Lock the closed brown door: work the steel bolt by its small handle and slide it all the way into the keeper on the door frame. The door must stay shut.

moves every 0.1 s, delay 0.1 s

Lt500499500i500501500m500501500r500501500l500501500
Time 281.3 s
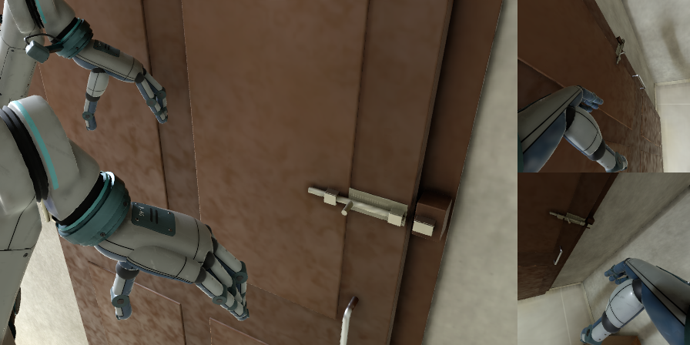C533 R479600346500600500598500519093t515490622i521603619m504605623r487605619l472601598e418628325 L444600444500600500402500481093t515510622i521397619m504395623r487394619l472398598e376625457

L503501497502501499500t500488500i500511503m500512500r500512500l500508504
L506503493506502499500
L511505489511503498500t500489500m500512500r500511500
L517506483515505497500t500488500i500508502m500511500r500510500l500505502
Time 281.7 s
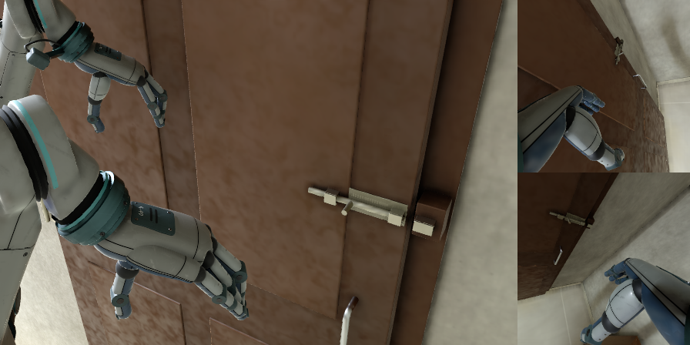C533 R479600346500600500598500519093t515490622i521603619m504605623r487605619l472601598e418628325 L446601442502600509401504483077t515499622i521407622m504407623r488406620l472406602e377625456

L519507481516506496500t500489500i500518501m500512500r500511500l500506502
L520508481517506496500t500490500m500512500r500511500
L520507482517506496500t500494500i500511500m500512500r500511500l500504502
L521507482517505496500t500495500i500509500m500512500r500511500l500503501e514502495
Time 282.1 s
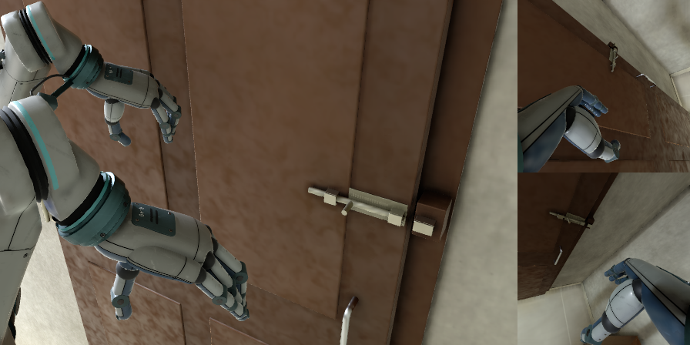C533 R479600346500600500598500519093t515490622i521603619m504605623r487605619l472601598e418628325 L455604435509594533401512494049t515487622i521424623m504421623r488419620l472412604e381625454

L522507482516505496500t500495500i500505500m500511500r500512500l501504502
L524507482517506496500t500494500i500506500m500506500r500506500l501508502
L524508483517506496500t500493500i500504500m500504500r500506500
L524509482517506496500t500492500l500509502
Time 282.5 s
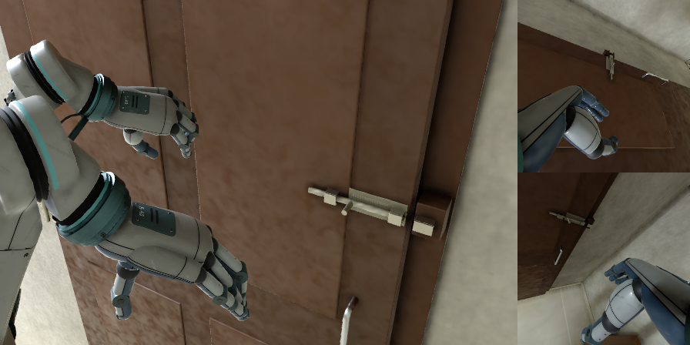C533 R479600346500600500598500519093t515490622i521603619m504605623r487605619l472601598e418628326 L466606428518582555402517506034t515480622i521431623m504431623r488430620l473419606e387626451

L525509483517506496500t500495500i500502500l500509501
L526510484516506496500t500492498i500506499m500503499l500509501
L526511484516506496500t500496500i500501500m500500499l500505500e517505495
L526511484517506496500i500499500l500503500e518506495
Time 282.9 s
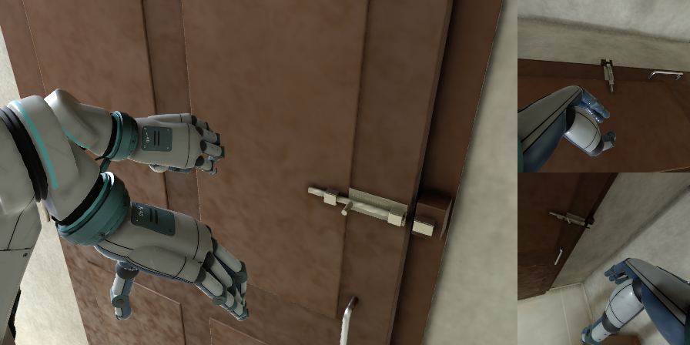C533 R479600346500600500598500519093t515490622i521603619m504605623r487605619l472601598e418628326 L477610421527564572404519519023t515472621i521435623m504434622r488432620l473429608e393628449

L528511484517506496500m500499500
L528511485516505496500
L529511485517505496500
L529511486517506496500
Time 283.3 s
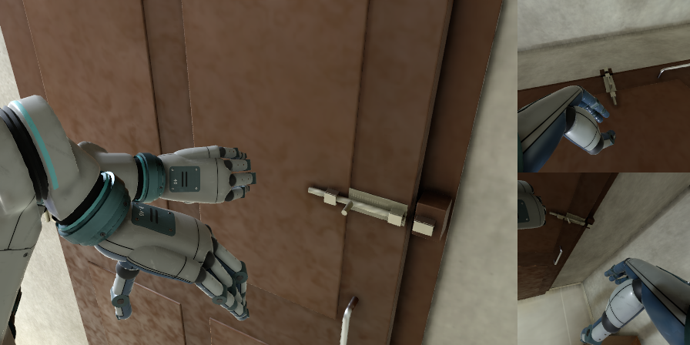C533 R479600346500600500598500519093t515490622i521603619m504605623r487605619l472601598e418628325 L490614415536543583407517531025t515472622i521432623m504433622r488432620l473430608e400630445

L529512486517506496500e516509495
L530512488517506496500e517510495
L531511488517506496500e515509494
L532511488517506496500e515509493
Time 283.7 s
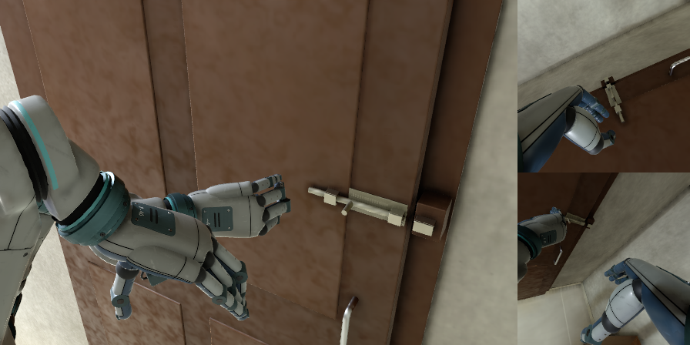C533 R479600346500600500598500519093t515490622i521603619m504605623r487605619l472601598e418628326 L505618409546515588411511545025t515472622i521432623m504433622r488432620l473430608e407634442

L532511488517506497500e515510492
L532510489516506497500e513510493
L530510491515506496500e512510494
L526509493514505496500e510509495
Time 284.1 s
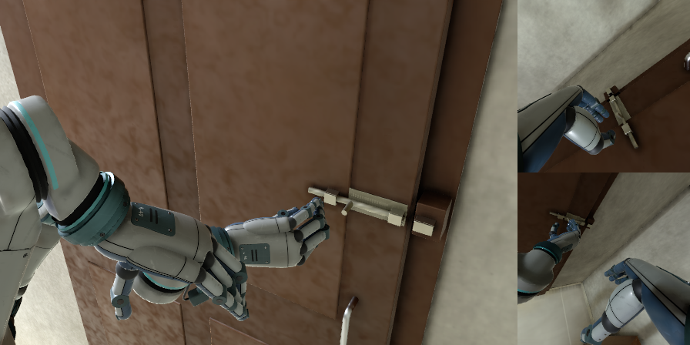C533 R479600346500600500598500519093t515490622i521603619m504605623r487605619l472601598e418627325 L518622404552495585415505552025t515472622i521432623m504433622r488432620l473430608e413638438

L521508495511504498500
L515505496508503498500
L509503497505502499500
hold
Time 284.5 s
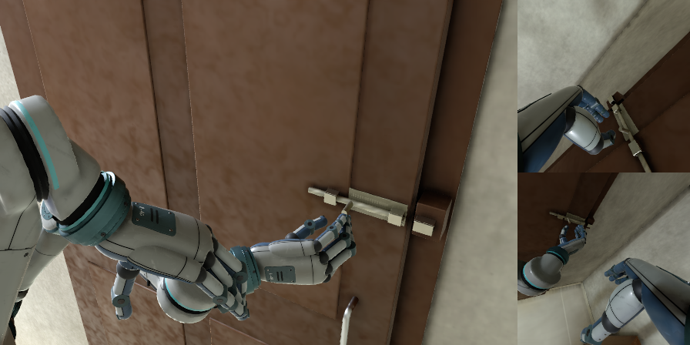C533 R479600346500600500598500519093t515490622i521603619m504605623r487605619l472601598e418628326 L525624402556483581417499556025t515472622i521432623m504433622r488432620l473430608e416641436

hold
L500500500
hold
L501500502
L502501510
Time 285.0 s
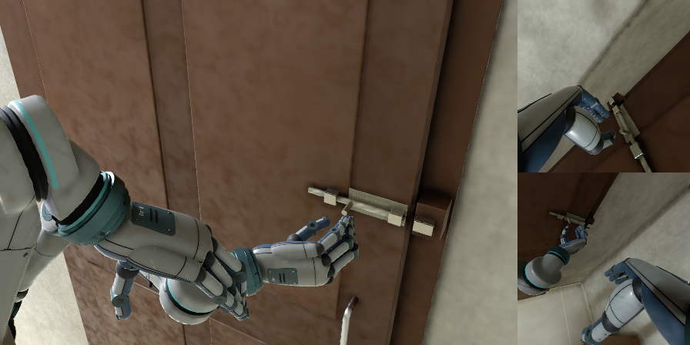C533 R479600346500600500598500519093t515490622i521603619m504605623r487605619l472601598e418628326 L525624403556483581418499557025t515472622i521432623m504433622r488432620l473430608e416641436

L504501517
L506500520
L507500519
L507500514
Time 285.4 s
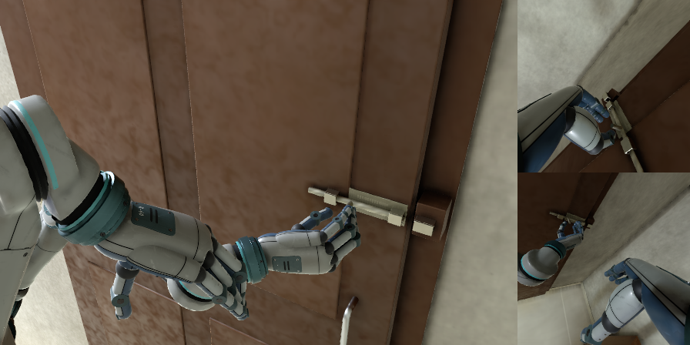C533 R479600346500600500598500519093t515490622i521603619m504605623r487605619l472601598e418628325 L528624410556483581418500557025t515472622i521432623m504433622r488432620l473430608e415641441

L505500510e502503507
L503499506
L502500504
hold
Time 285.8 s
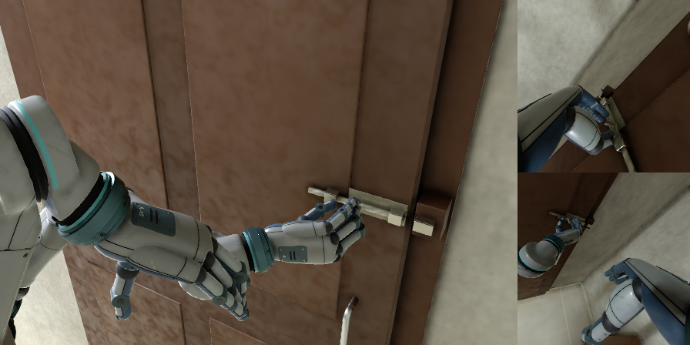C533 R479600346500600500598500519093t515490622i521603619m504605623r487605619l472601598e418627325 L529624414556483581418500557024t515472622i521432623m504433622r488432620l473430608e416641442

hold
Lt500498500i500502500r500502500l500502500
L501500500t500494500i500505500m500504501r500506500l500506500
L501500501i500506500r500506500
Lt500494499i500506499m500504500r500506500l500505500
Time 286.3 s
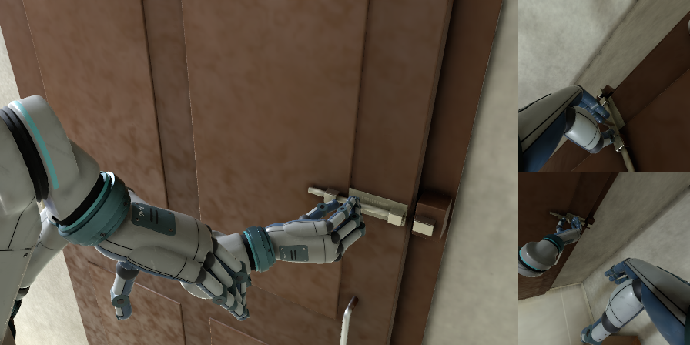C533 R479600346500600500598500519093t515490622i521603619m504605623r487605619l472601598e418628325 L529624414556483581418500557017t515468622i521436623m504435623r488437620l473435608e416642442

Lt500495500i500505499m500506500r500506500l500504500
Lt500496500m500506500l500504500
Lt500497500i500501500m500505500l500504500
Lt500497500m500504500l500503500
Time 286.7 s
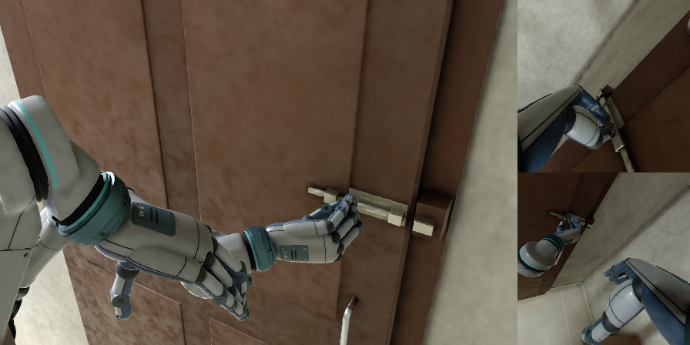C533 R479600346500600500598500519093t515490622i521603619m504605623r487605619l472601598e418627325 L529624414556483581418499557007t515463622i521440622m504442623r488443620l473439608e416642442

L501500499
L505499497t499500500m500501500
L509500495t500495498i500502499m500502499r500505500l500505499
L514500492t500498499i500503499m500500499r500500499l500501500
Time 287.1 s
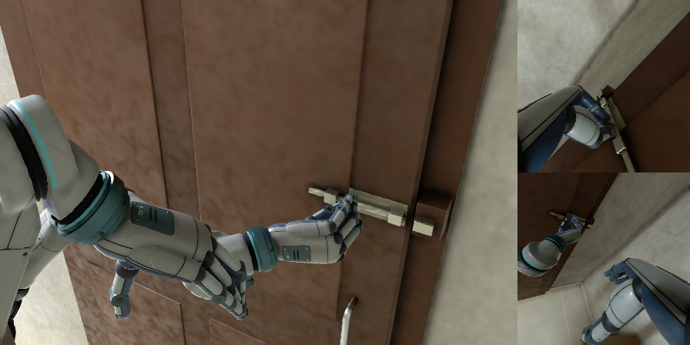C533 R479600346500600500598500519093t515490622i521603619m504605623r487605619l472601598e418627325 L532623413556483581417500556005t515463622i521442622m504445623r487445620l473443607e417642440

L518501490t500497499
L517501490t500497499i500504499m500499500
L514500492i500501500r500499500
L510501495t500496499
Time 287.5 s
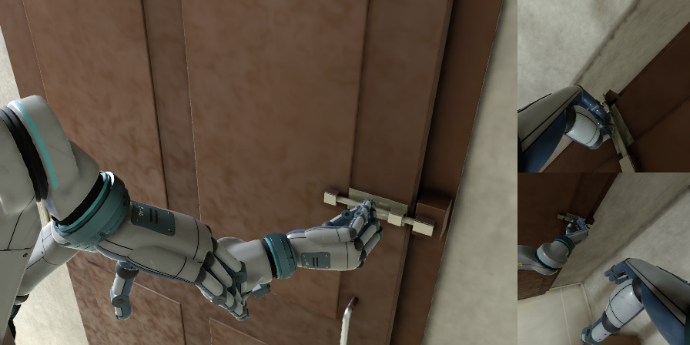C533 R479600346500600500598500519093t515490622i521603619m504605623r487605619l472601598e418627325 L538624409556483581417500556005t515464623i521443621m504444622r488443619l473442608e422646432

L506501497t500495499
Lt500494499
hold
Lt501493498
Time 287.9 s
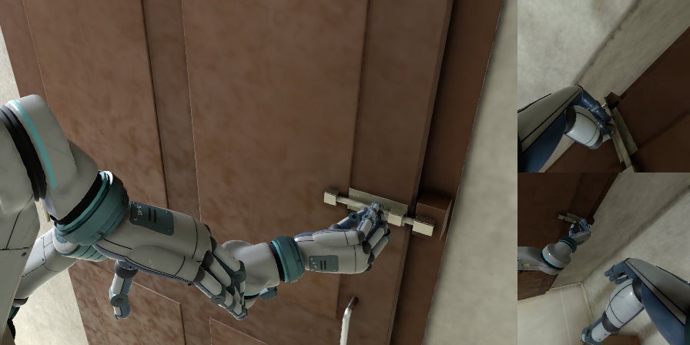C533 R479600346500600500598500519093t515490622i521603619m504605623r487605619l472601598e418627325 L539624409556483581417500556005t514464623i521443621m504444622r488443619l473442608e422648430

Lt501492497
Lt501499497i500494501m500493500r500494500l500494500
Lt501513498i500482502m500482501r500484500l498483500
L501500498t501529498i500471501m500471500r500477501l499473498
L498500495t501542497i500469499m500466500r500467501l497469494
L495499493t500535500i500469496m500472501r500468500l498474492
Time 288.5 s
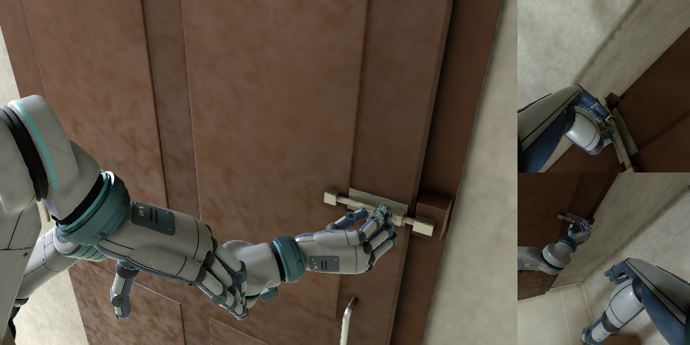C533 R479600346500600500598500519093t515490622i521603619m504605623r487605619l472601598e418628325 L540624408556483581418499557044t516481622i521422623m504422623r487425620l471421607e422647430

L490499485499500500500t499522500m500480500l501483493
L484499479498500500500t499508501m500488499l502491495e497497495
L472499480495498501500m500494499r500497500e492491503
L461498488490497502500r500497500l500498499e487484510
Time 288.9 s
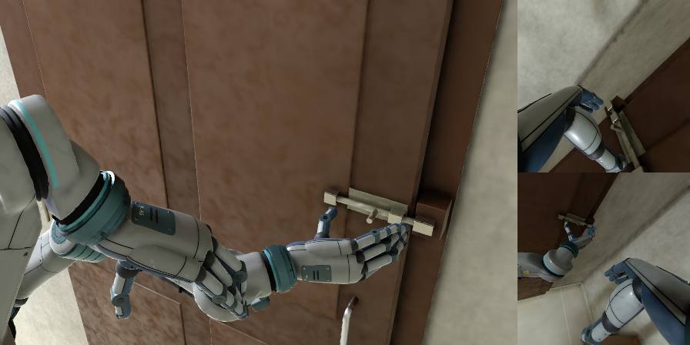C533 R479600346500600500598500519093t515490622i521603619m504605623r487605619l472601598e418628325 L534624401556485582417501556093t515510622i521397619m504396623r487397620l472399599e420645429

L456497497488496502500e484482515
L459498503488495502500e485485515
L469499504490496503500e489489511
L480500503493497502500e492494507
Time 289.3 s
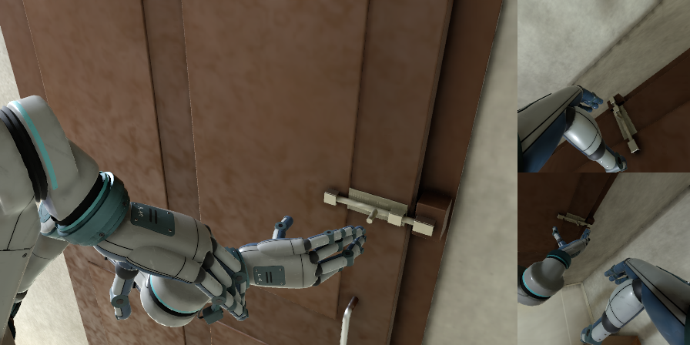C533 R479600346500600500598500519093t515490622i521603619m504605623r487605619l472601598e418627325 L516623400552500586415507552093t515510622i521397619m504395623r487395620l472398598e414638435

L491501501
L497500501r500499500
hold
hold
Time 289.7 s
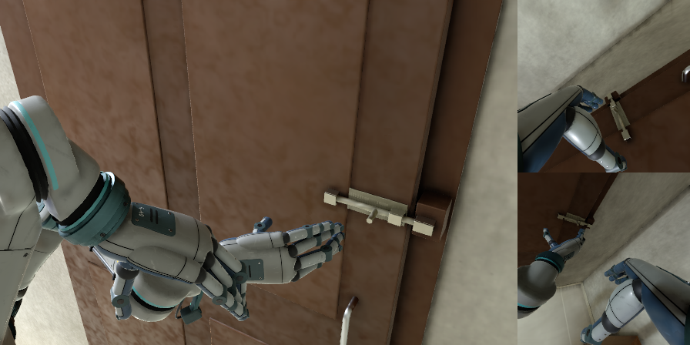C533 R479600346500600500598500519093t515490622i521603619m504605623r487605619l472601598e418628326 L512624400550504586414509550093t515510622i521397619m504395623r487394620l472398598e413638436

hold
hold
hold
hold
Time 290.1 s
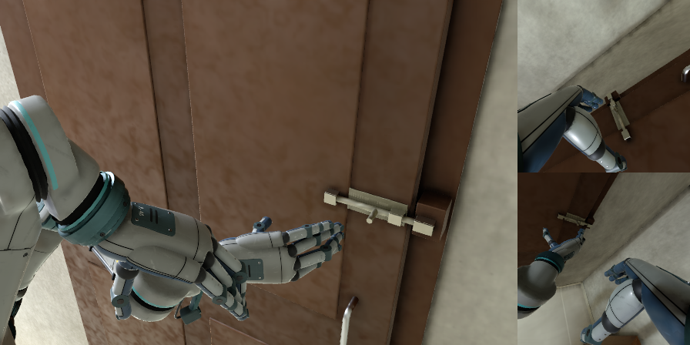C533 R479600346500600500598500519093t515490622i521603619m504605623r487605619l472601598e418628326 L512624400550504587413509549093t515510622i521397619m504395623r487394620l472398598e413638436

hold
hold
hold
hold
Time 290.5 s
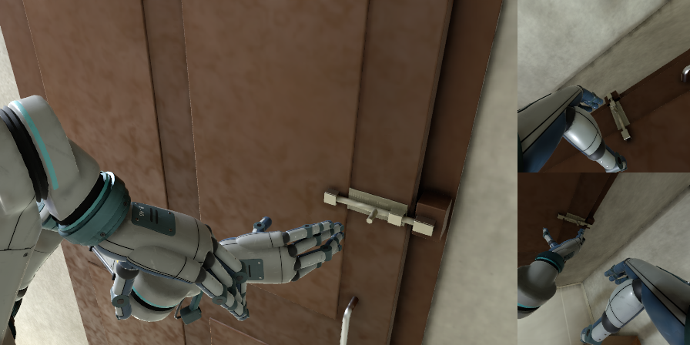C533 R479600346500600500598500519093t515490622i521603619m504605623r487605619l472601598e418628326 L512624400550504587413509549093t515510622i521397619m504395623r487394620l472398598e413638436

done
